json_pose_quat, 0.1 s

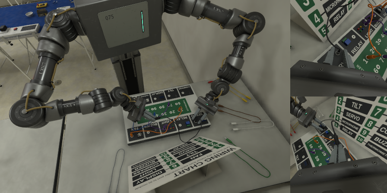R 467 -17 168, 46 62 -64, 80 -60 0, 2. L 517 221 63, 28 -62 -73, -91 -42 0, 27. Base. Camera 774 -129 831, -55 15 -82, 36 93 -6
{"right": {"position": [0.467, -0.017, 0.168], "rotation": [0.191, -0.811, -0.402, -0.380], "gripper": 0.002}, "left": {"position": [0.517, 0.221, 0.063], "rotation": [0.199, 0.784, -0.500, 0.309], "gripper": 0.027}, "base": [0.000, 0.000, 0.000]}

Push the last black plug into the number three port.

{"right": {"position": [0.467, -0.016, 0.168], "gripper": 0.000}, "left": {"position": [0.516, 0.224, 0.066], "rotation": [0.198, 0.784, -0.501, 0.308]}}
